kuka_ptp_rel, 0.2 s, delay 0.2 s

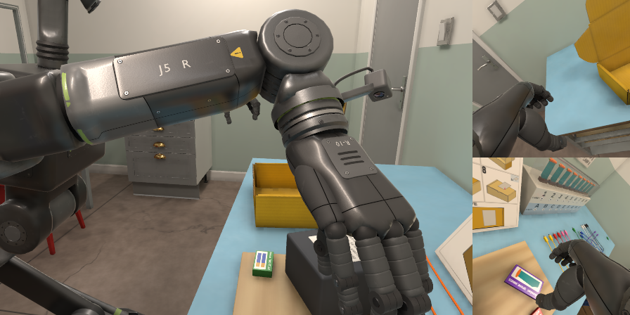R joints 111 56 -90 70 56 -92 74, 606 -517 160, 1 0 -100, 43 -90 1, 71, tips 15 4 124, 21 90 125, 4 90 125, -13 90 122, -27 89 109. L joints 131 76 -105 127 70 -68 64, 482 293 172, 16 -13 -98, -98 -11 -14, 70, tips 15 -4 125, 21 -89 126, 4 -89 125, -13 -90 121, -27 -90 109. Torso joints 181. Base. Camera 508 -766 356, -4 96 -29, 100 4 0

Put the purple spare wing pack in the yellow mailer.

R: PTP_REL {A1 0.04, A2 0.11, A3 0.02, A4 0.19, A5 -0.01, A6 -0.06, A7 0.05}
R: GRIP(70.6)
L: PTP_REL {A1 0.05, A2 0.09, A3 0.03, A4 0.11, A5 0.01, A6 -0.05, A7 0.01}
L: GRIP(69.8)
